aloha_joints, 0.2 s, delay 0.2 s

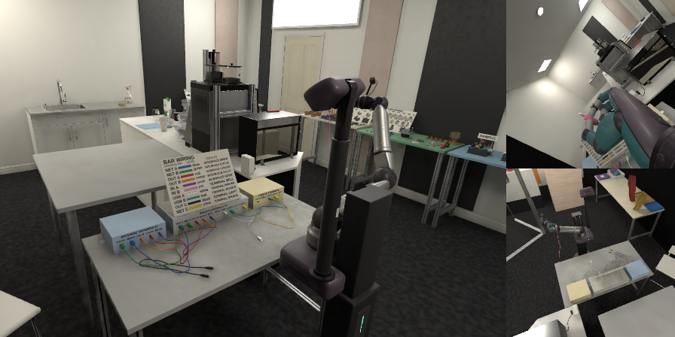R joints 95 71 146 57 139 -74 -120, 385 -320 722, 47 88 2, 88 -47 0, 1, tips 19 35 106, 19 55 108, 7 45 62, -10 43 55, -22 42 51. Torso joints 703. Base. Camera -609 924 901, 73 -59 -34, -62 -79 4
[1.652, 1.245, 2.556, 0.994, 2.426, -1.293, -2.088, 0.01, 0.019, 0.035, 0.106, 0.019, 0.055, 0.108, 0.007, 0.045, 0.062, -0.010, 0.043, 0.055, -0.022, 0.042, 0.051, 0.703, 0.000, 0.000, 0.000]

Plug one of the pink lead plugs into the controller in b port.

[1.657, 1.264, 2.551, 0.948, 2.409, -1.332, -2.136, 0.00, 0.019, 0.041, 0.103, 0.021, 0.048, 0.103, 0.007, 0.045, 0.062, -0.010, 0.043, 0.055, -0.022, 0.042, 0.050, 0.703, 0.000, 0.000, 0.000]
